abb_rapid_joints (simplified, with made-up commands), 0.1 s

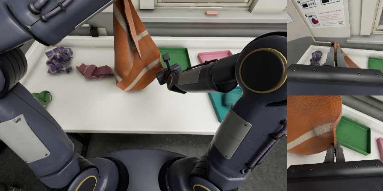R joints -43 29 -31 123 23 -23 -43, 542 -101 177, 84 12 -53, 33 -89 31, 4. L joints -26 26 39 67 -95 90 50, 533 73 570, 87 37 -33, 27 -91 -31, 4. Torso joints 529. Base. Head 0 56. Camera 44 0 681, 56 0 -83, 0 -100 0
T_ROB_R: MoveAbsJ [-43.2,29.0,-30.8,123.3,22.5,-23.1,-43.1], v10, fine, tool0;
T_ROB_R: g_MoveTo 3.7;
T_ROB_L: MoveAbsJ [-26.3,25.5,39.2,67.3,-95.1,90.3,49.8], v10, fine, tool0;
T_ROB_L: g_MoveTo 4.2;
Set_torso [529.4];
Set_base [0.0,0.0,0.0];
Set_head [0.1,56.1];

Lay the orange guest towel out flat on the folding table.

T_ROB_R: MoveAbsJ [-49.8,26.1,-40.3,120.7,24.9,-11.9,-52.7], v400, fine, tool0;
T_ROB_R: g_MoveTo 5.2;
T_ROB_L: MoveAbsJ [-19.0,19.5,41.8,74.0,-88.5,80.7,45.3], v300, fine, tool0;
T_ROB_L: g_MoveTo 2.8;
Set_head [0.0,56.1];
